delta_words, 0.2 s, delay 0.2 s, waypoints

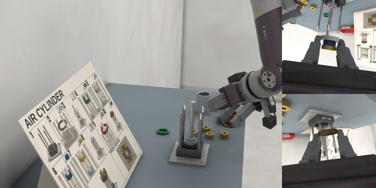R 258 538 1240, -69 56 -46, 55 0 -83, 38. L 202 438 1109, -43 58 70, -85 0 -53, 37. Base. Camera 633, 0 35 94, 100 -1 0

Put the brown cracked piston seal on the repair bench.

R right 5 down 49 away 8 cw 2 tipright 1 close 10 L near 1 tipaway 0 close 37 B500500500
